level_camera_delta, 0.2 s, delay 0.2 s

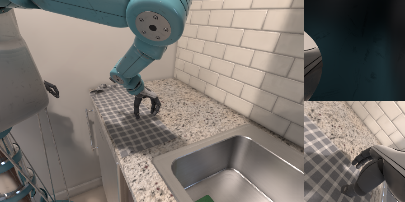R -9 354 573, -2 100 -1, 81 2 59, 60, tips 15 9 124, 21 84 125, 4 84 125. L -484 361 672, 15 98 10, -83 18 -53, 96, tips 15 12 123, 21 -106 124, 4 -106 125. Camera 1324, 2 46 89, 100 -5 0

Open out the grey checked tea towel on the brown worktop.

R543511423501510499501t500500500i500500500m500500500 L500500500
